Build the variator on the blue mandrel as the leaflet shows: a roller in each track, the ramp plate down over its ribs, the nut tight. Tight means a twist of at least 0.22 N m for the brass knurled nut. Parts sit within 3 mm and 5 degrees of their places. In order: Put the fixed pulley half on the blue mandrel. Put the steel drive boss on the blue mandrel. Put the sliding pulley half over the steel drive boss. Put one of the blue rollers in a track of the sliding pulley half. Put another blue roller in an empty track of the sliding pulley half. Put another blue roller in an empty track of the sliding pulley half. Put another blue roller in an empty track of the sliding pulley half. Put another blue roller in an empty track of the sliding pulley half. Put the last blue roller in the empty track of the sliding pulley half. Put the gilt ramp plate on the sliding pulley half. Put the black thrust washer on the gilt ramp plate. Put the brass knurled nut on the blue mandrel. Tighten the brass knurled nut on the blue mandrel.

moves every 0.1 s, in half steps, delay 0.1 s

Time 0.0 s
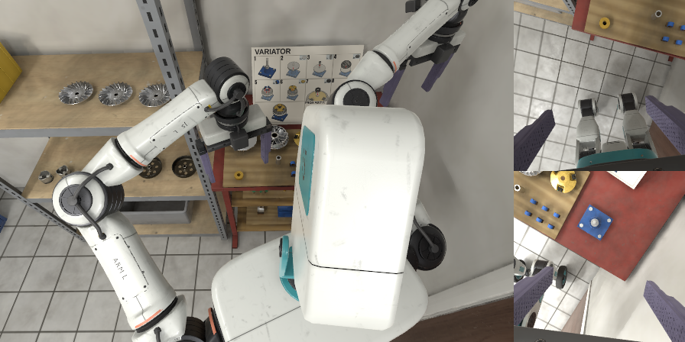C557 R597636400500600501592500540128e545602357 L486646348500600500592500540128e429603306

hold
L495500494e495494491
L489498483e487484477
L474498464e471472454
L461500441e455474436
L447500420e438492429
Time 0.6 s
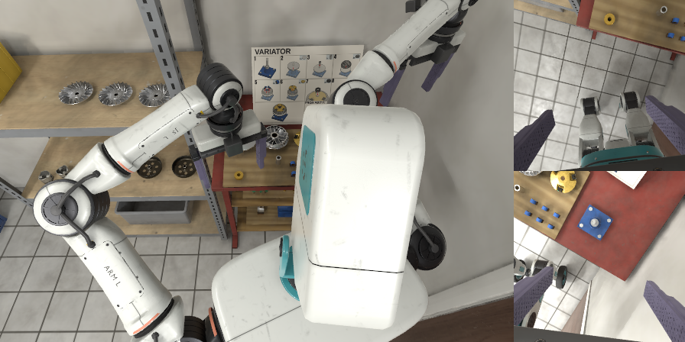C557 R597636400500600501592500540128e545602357 L481646341500600500592500540128e422598297

L438502406e429508423
L432502401e428518419
L429500401e433526413
L429498401e441530409
L431498399e447536407
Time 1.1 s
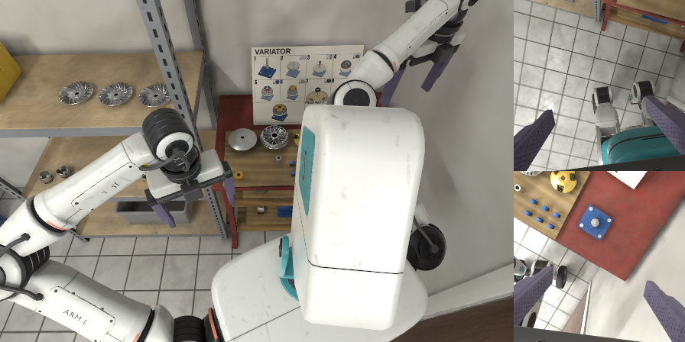C557 R597636400500600501592500540128e545602357 L463646315500600501592499540128e404604274

L437498404e458536411
L444500414e468536418
L458498434
L474498457
L485498478
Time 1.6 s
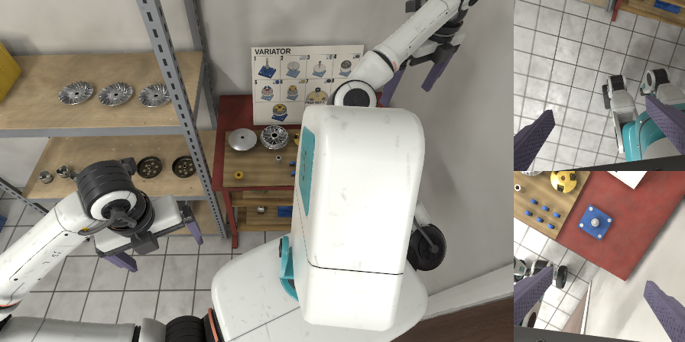C557 R597636400500600501592500540128e545602357 L450646295500600501592499540128e395613254

hold
hold
hold
B500500503
B500500512
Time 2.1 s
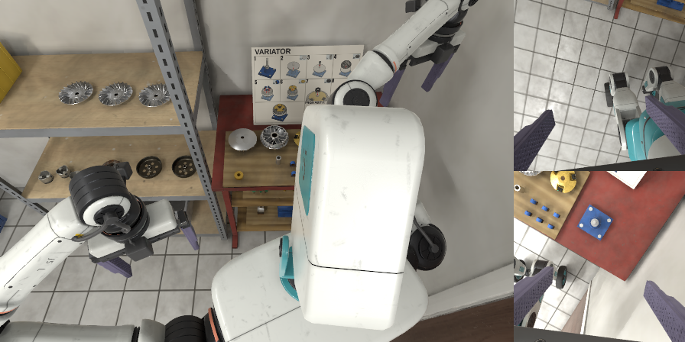C557 R596636400500600501592500540128e545602358 L449646294500600500592500540128e395613253

B501500523
R497500500 L499500498 B501500535
B501500545
L499500498 B501500555
R498498501 B501500562
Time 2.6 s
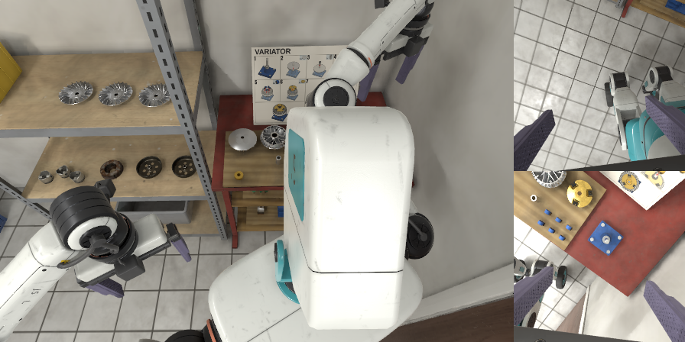C557 R576636409499600501585500553128e531602360 L445646282500600500585500553128e398613235

B502500568
B502500573
B502500576
R499500498 L500500497 B501500577
B501500577
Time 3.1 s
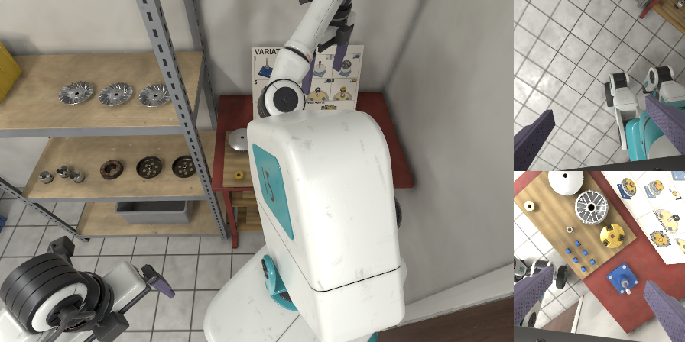C557 R533636418499600501567500574128e505602358 L443646260500600500567500574128e411613201

B502500574
B502500569
B502500563
B501501556
B501501547
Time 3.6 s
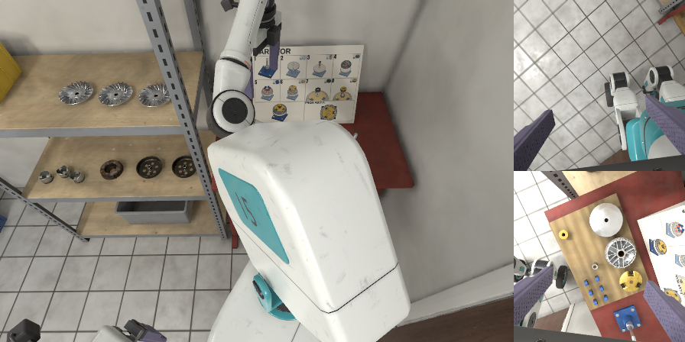C557 R494636415499600500546500589128e481602350 L447646239500600500546500589128e430613174

R503500500 L498500501 B501500537
L500500503 B501499526
B500500514
R504500502 L500500503 B502500502
B508500488
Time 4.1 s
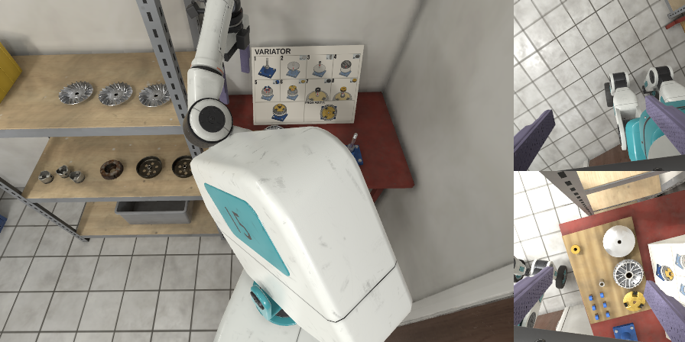C557 R482635412499600501539500592128e474602346 L449646233500600500539500592128e437613167

B517500474
B526499461
B535498450
R500502503 B542498441
B546498433
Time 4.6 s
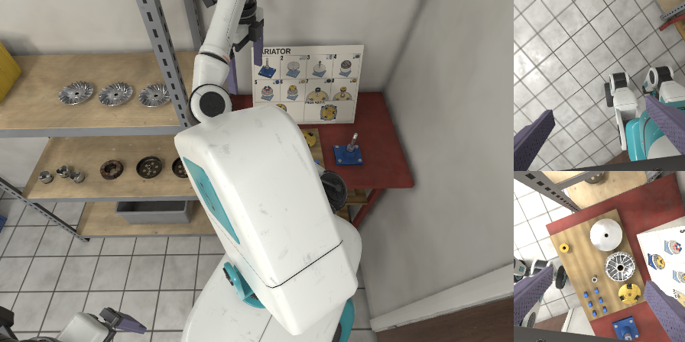C557 R492635425499600501553500585128e474602360 L431646253500600500553500585128e409613190

R501502502 L500500503 B549497428
R503500500 B550496426
B550496428
B547497431
B543498437
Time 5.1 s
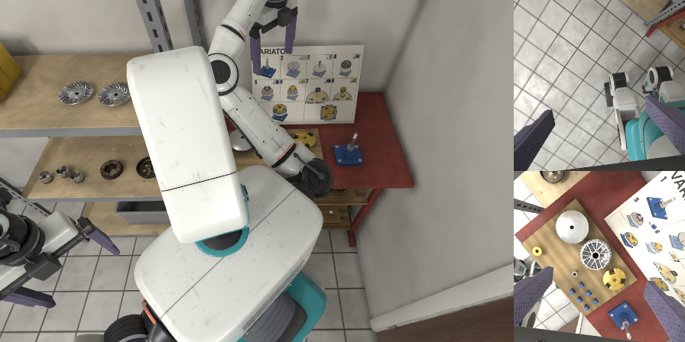C557 R513636442499600501574500567128e478602385 L407646293500600500574500567128e369613238

B537498446
B529498457
R499500498 B520499469
B511500483
L499500496 B504500492
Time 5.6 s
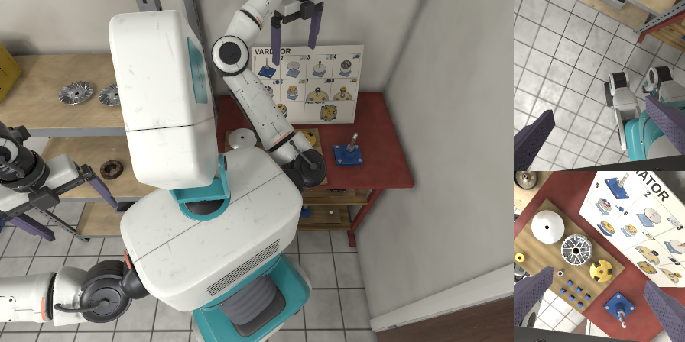C557 R526636448499600501583500556128e483602397 L400646317500600499583500556128e354613268

R499498498 L499500496 B500500489
B499500476
B500500460
R503500500 B500500448
R503500500 L500500503 B500500438
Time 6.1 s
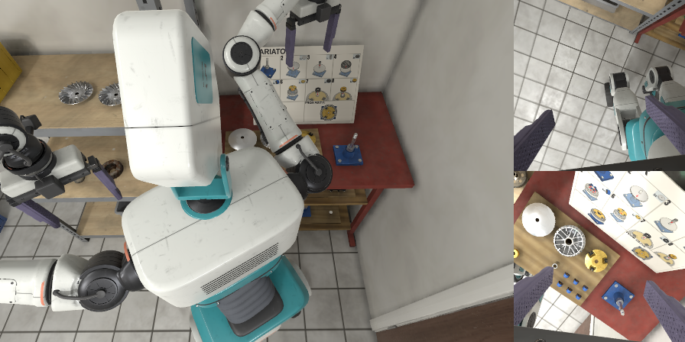C557 R542636442500600501589500546128e494602396 L402646325500600500589500546128e351613282

B500500432
R502500499 B501501428
B501501427
R500500500 L500500500 B500500429
B500499434
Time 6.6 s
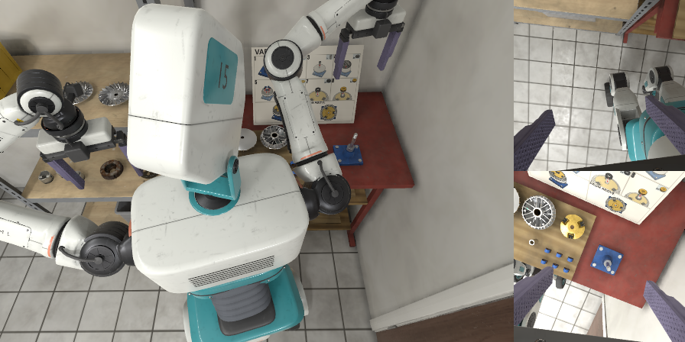C557 R577636421500600501598500521128e518602389 L411646346500600500598500521128e350613317

B500500442
B500500452
B500500464
R497500500 L499500498 B500500478
R498500501
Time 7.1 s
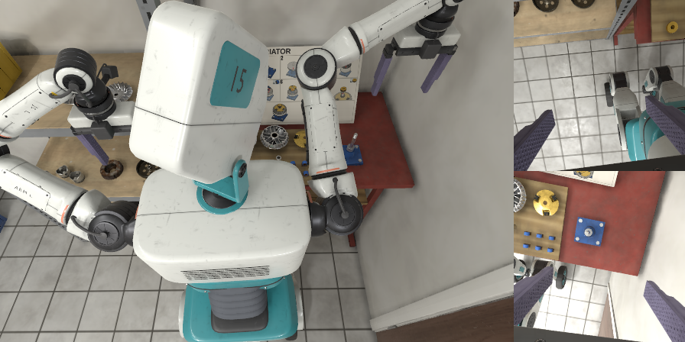C557 R596636403500600501600500504128e532602382 L420646357500600500600500505128e355613339

R497500502
hold
hold
R500500500
hold
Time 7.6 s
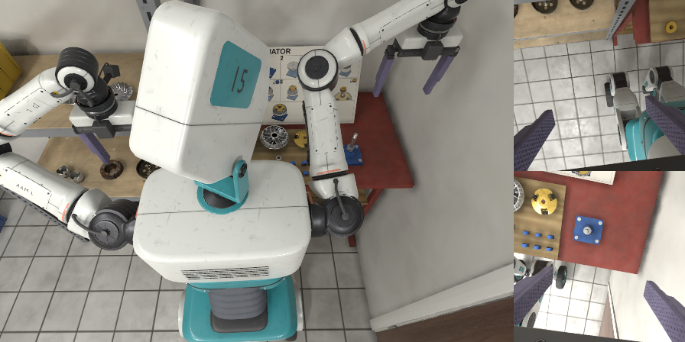C557 R595636404500600501600500505128e532602382 L419646357500600500600500505128e355613339

hold
hold
R505494503497502492500e495494497
R513488510492502483500e488490492
R521474519484504470500e485492491
R527458524477506455500e481510502
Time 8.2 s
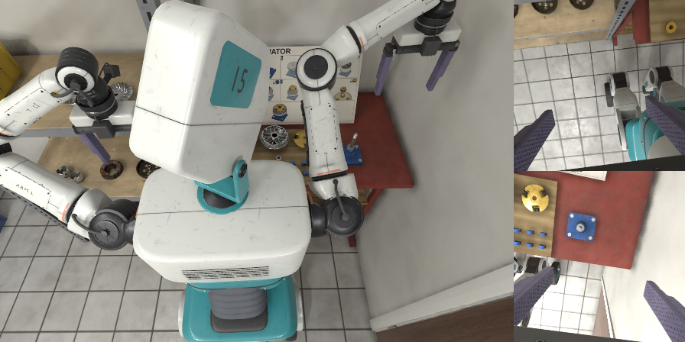C557 R598633406512599494599488503128e530601381 L419646357500600500600500505128e355613339

R529444533468508441500
R527436537463510430500
R517432535460512424500
R505428532460512424500
R491428527459514423500
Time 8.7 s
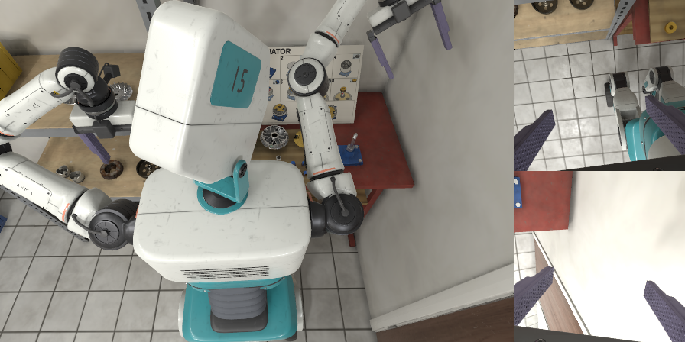C557 R603615415565565461573432508128e528614388 L419646357500600500600500505128e355613339

R480432523459514423500
R468436520459516423500
R457438516459518423500
R446444515462520423500
R434450514462522423500
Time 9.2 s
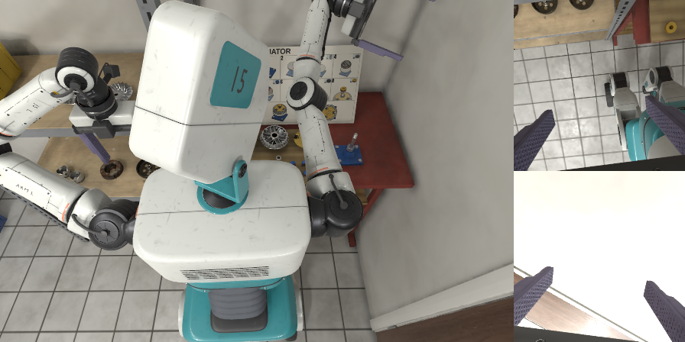C557 R594598420578489438514407534128e531633393 L419646357500600500600500505128e355613339

R424456514465526423500
R414462514468528424500
R405470512469530422500
R397480512474532421500
R389494511479534419500
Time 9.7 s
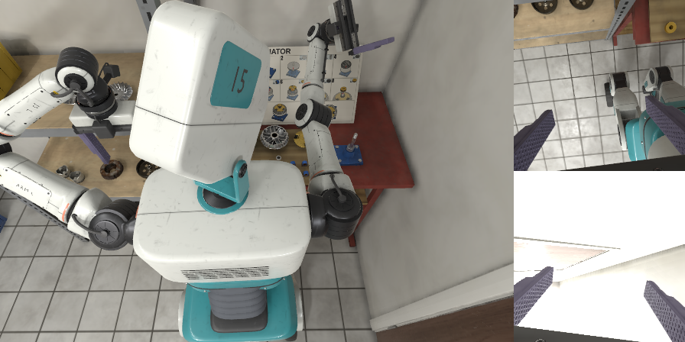C557 R570588424528428437465431563128e539652394 L419646357500600500600500505128e355613339

R383506511484536418500
R379518512489536419500
R378528510495536420500
R379538509501534418500
R382546509505532417500e543490494
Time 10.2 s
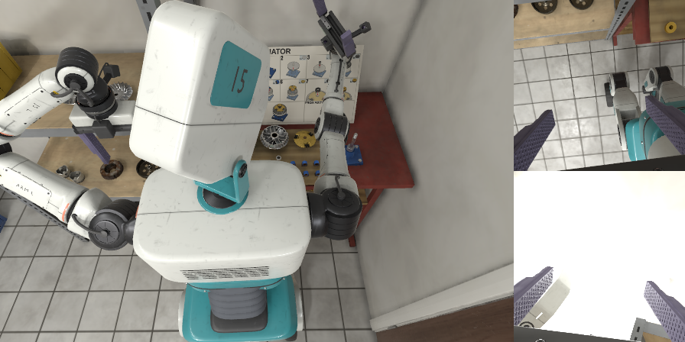C557 R537594428451430447451472582128e554659392 L419646357500600500600500505128e355613339

R385558507510530416500
R388572504514526415500
R398582504519522414500e541468493
R407590505521520414500e541460493
R413598503524518415500e532458495
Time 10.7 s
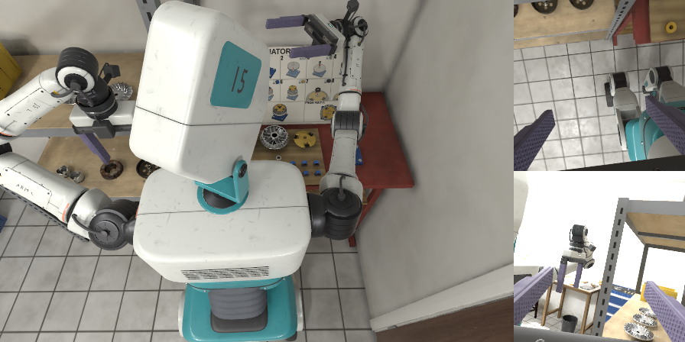C557 R507615430409495460460498592128e564653391 L419646357500600500600500505128e355613339

R419602501525514416500e517452499
R430610502527510418500e508448501
R440616502528508419500e497450502
R449618500528506422500e482454506
R453614496527504425500e472454507
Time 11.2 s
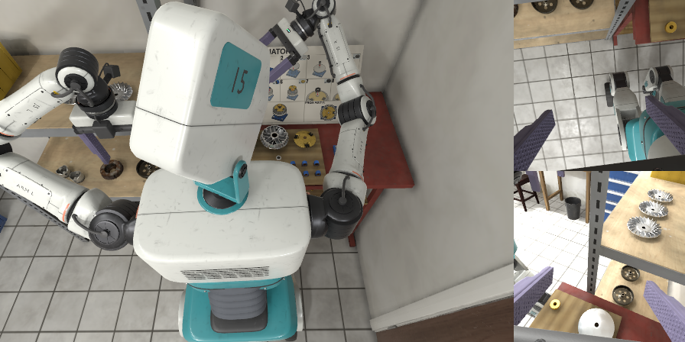C557 R488646430431569476470504595128e564641391 L419646357500600500600500505128e355613339

R465618497525502429500
R474616500523498433500
R483616501521496440500e449480507
R487616500520496448500e454490506
R494610499516498459500
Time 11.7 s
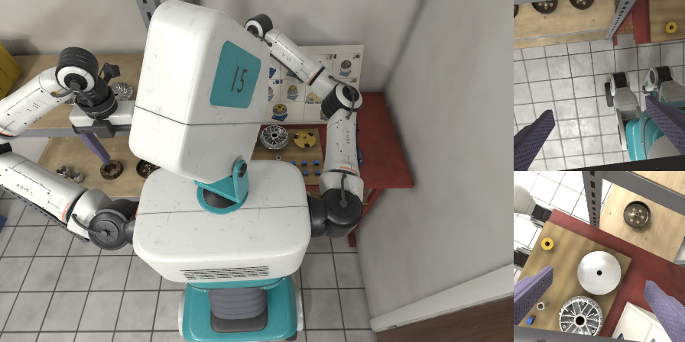C557 R481679430484598494470501595128e551635394 L419646357500600500600500505128e355613339

R497600500512498470500
R498582501508498484500
R498562501504498492500
R501542502
R500524500
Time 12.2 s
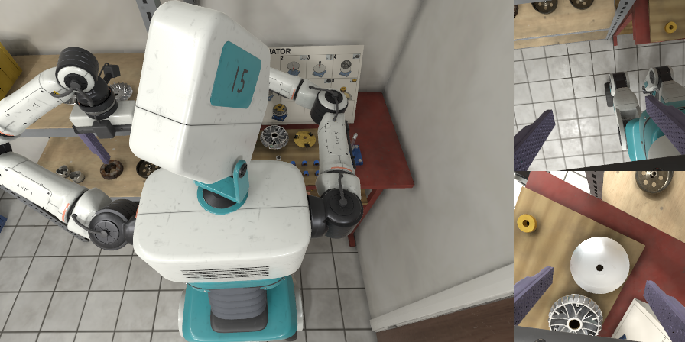C557 R481699430500600500469500595128e546641395 L419646357500600500600500505128e355613339

R500510500
hold
hold
R500524500
R500548500498500501500
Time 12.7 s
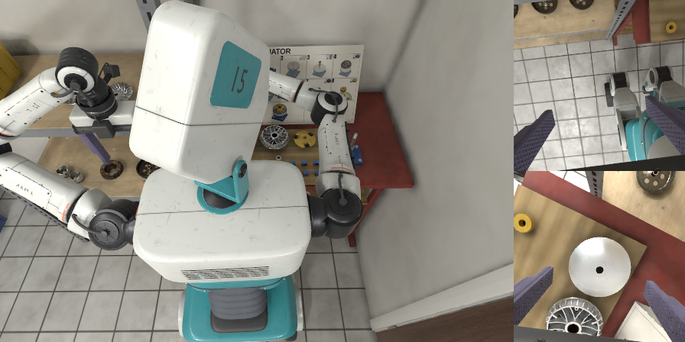C557 R481702430500600500469500595128e547643395 L419646357500600500600500505128e355613339

R500560500
R501556502
R501550502
R500540500
R500526500
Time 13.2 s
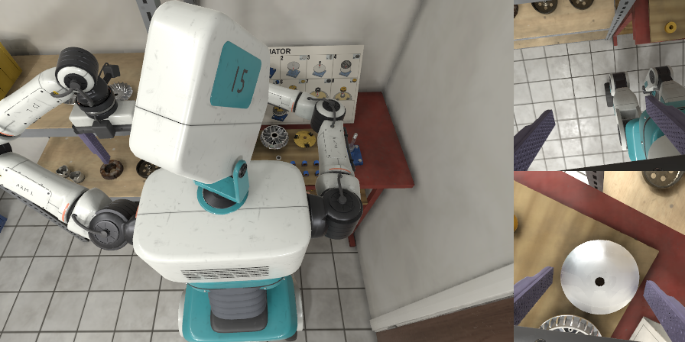C557 R481717430499600499469501595128e547650394 L419646357500600500600500505128e355613339

R500516500
hold
hold
R500500500501500502460
R500500500501500502460
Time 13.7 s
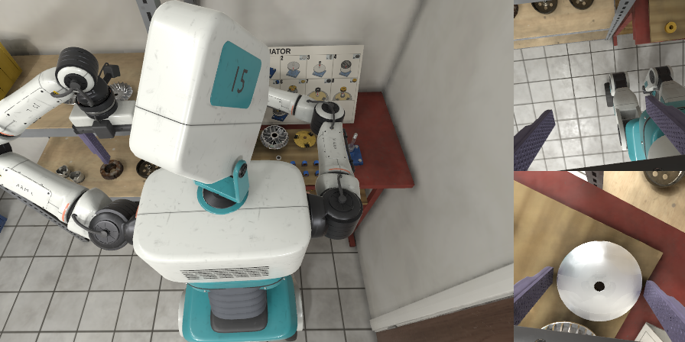C557 R481719430499600499469500595128e547651394 L419646357500600500600500505128e355613339

R500500500500500500460
hold
hold
R500500500500500500460
R500498500500500500490
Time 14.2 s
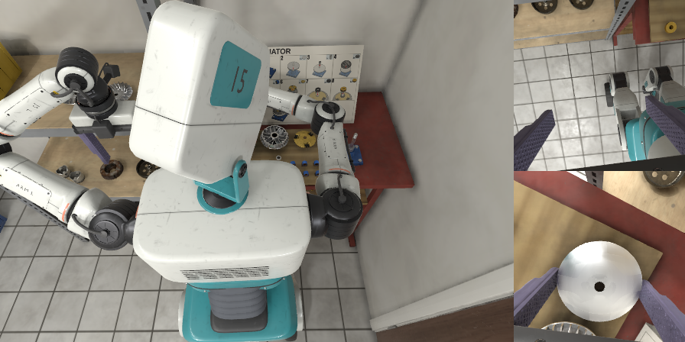C557 R481719430499600499469500595112e547651394 L419646357500600500600500505128e355613339

R500498500500500500490
R500500500500500500490
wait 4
R500484500502500499500
R503466500
R516438498
R535418493
R567414491
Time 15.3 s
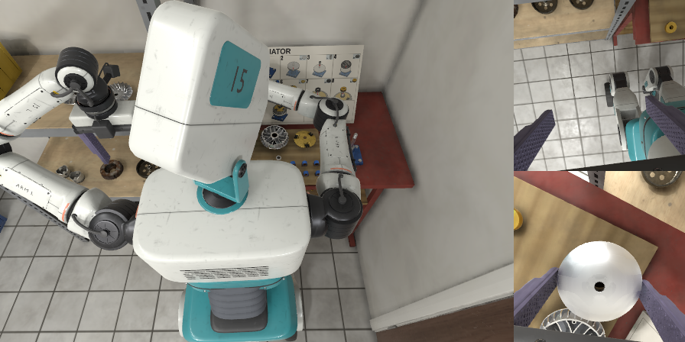C557 R485707430499600500469499595112e551645394 L419646357500600500600500505128e355613339

R597424487
R614442486
R623458484
R623470482
R623474479
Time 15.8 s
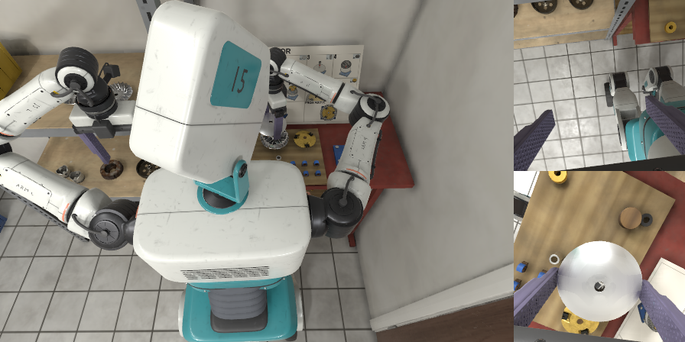C557 R515692426499600501469499595112e578640386 L419646357500600500600500505128e355613339

R625480480
R627484483
R630488484
R632490483
R630496484
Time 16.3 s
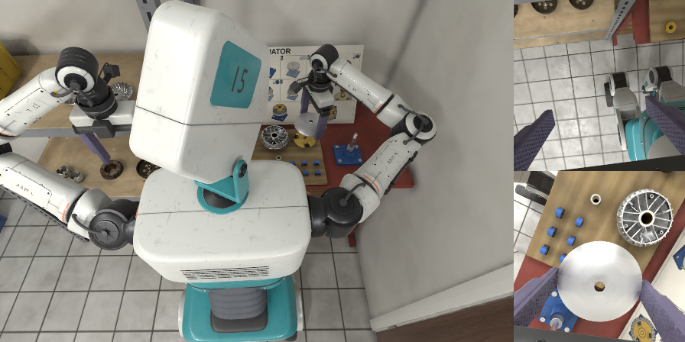C557 R550688421499600500469499595112e600640368 L419646357500600500600500505128e355613339

R626500485
R618506485
R607512484
R577520488
R546524494
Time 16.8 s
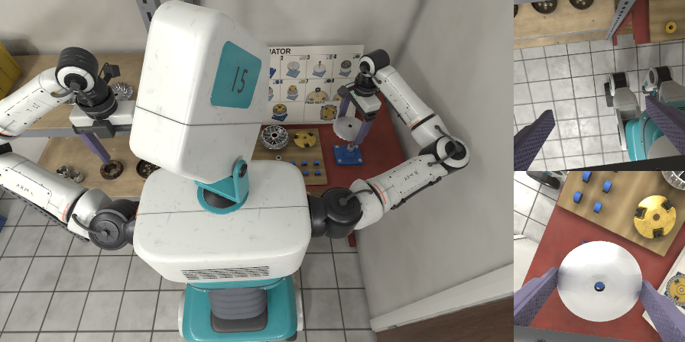C557 R579691416498600500469499595112e611642351 L419646357500600500600500505128e355613339

R522524498
R507520499
hold
R500502500
hold
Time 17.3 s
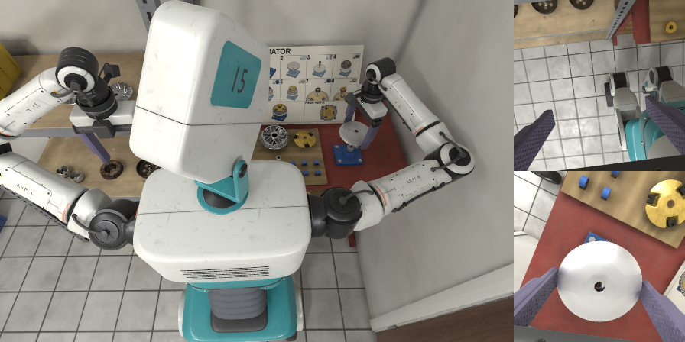C557 R582695416499600500469500595112e612643349 L419646357500600500600500505128e355613339

hold
R502502499
R504504499
R503508500
R501508502
R501508502
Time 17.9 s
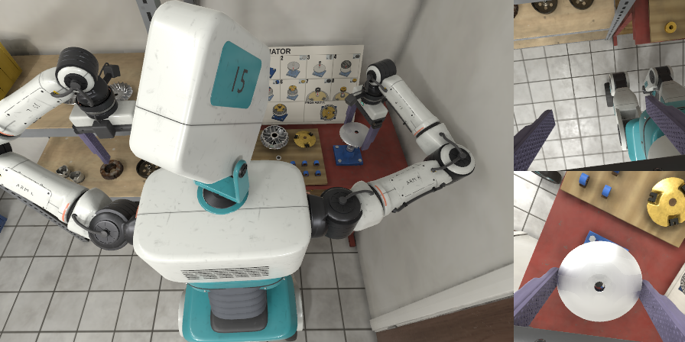C557 R583697416499600500469500595112e612644349 L419646357500600500600500505128e355613339

R500508500
hold
R501506502
hold
hold
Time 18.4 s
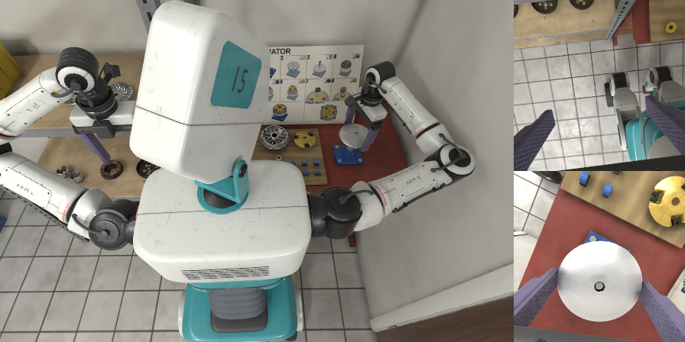C557 R583698416499600500469500595112e612644349 L419646357500600500600500505128e355613339

R500510503
R501524502
R501540502
R503552500
R502554499
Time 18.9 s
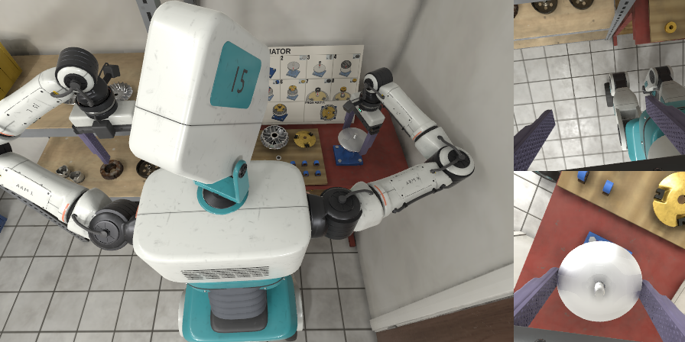C557 R583707416499600500469500595112e613646348 L419646357500600500600500505128e355613339

R500550500500500500517e502500499
R500536500
R500518500
R500508500
hold
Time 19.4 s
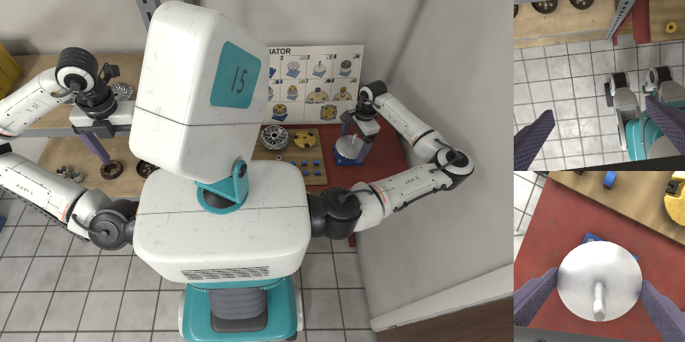C557 R583715416499600500469500595128e613646347 L419646357500600500600500505128e355613339

hold
hold
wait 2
R500484500
R497466500500498500500
R483450498500488500500
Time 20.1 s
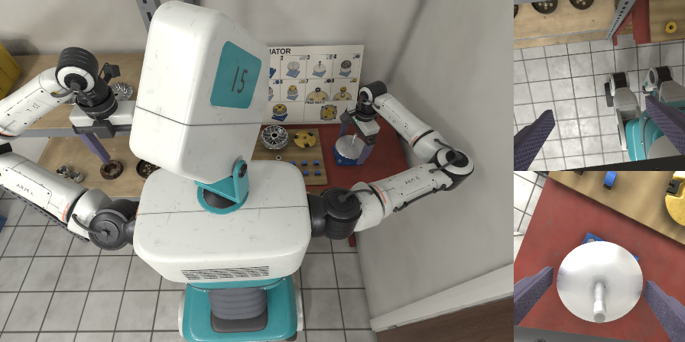C557 R583713416499600500468500595128e613646347 L419646357500600500600500505128e355613339

R463444496500472500500
R434452491500444500500
R406468485500420500460
R385488481500406500460
R374502480500400500460
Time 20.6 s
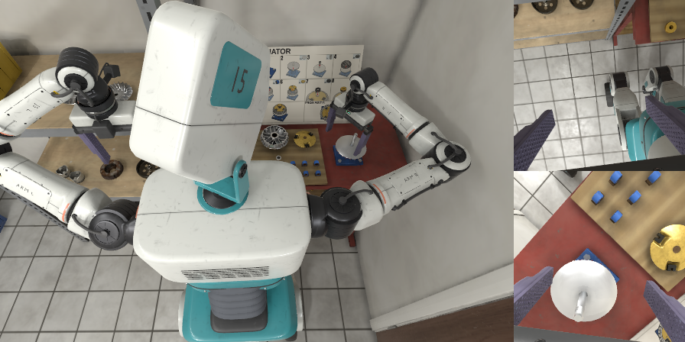C557 R566701413499600500427500569128e609644355 L419646357500600500600500505128e355613339

R370512481500398500500
R371518482498396501460
R374522483498398501460e439508571
R380522480498404501460e435506567
R397526482501418502460e443506553
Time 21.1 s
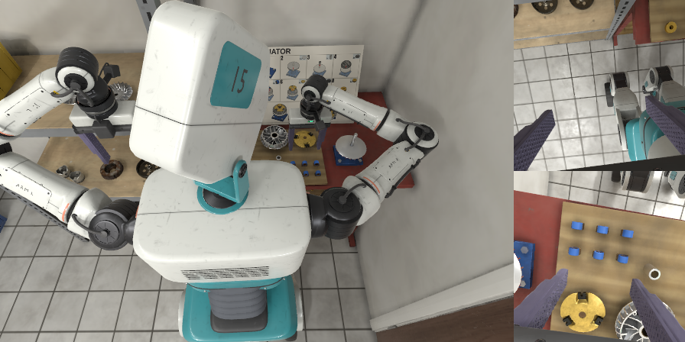C557 R532705409501600499402501479085e594647374 L419646357500600500600500505128e355613339

R420528487501434502464e448514541
R448526493500458503500e466516525
R472520497500478503500
R490512500
hold
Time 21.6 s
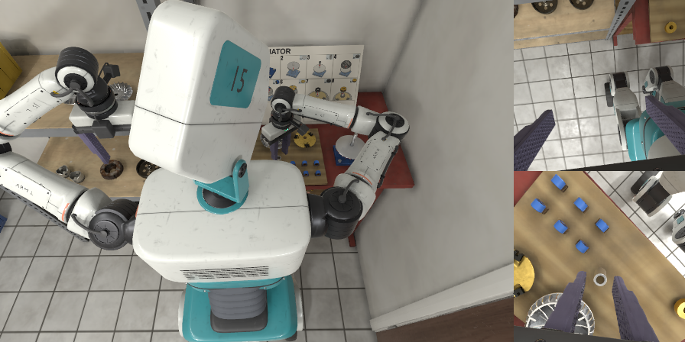C557 R516712406501600500422500438038e586649381 L419646357500600500600500505128e355613339

hold
R500500500500500500500
R500502500
R500510500
R501520502
R501524502
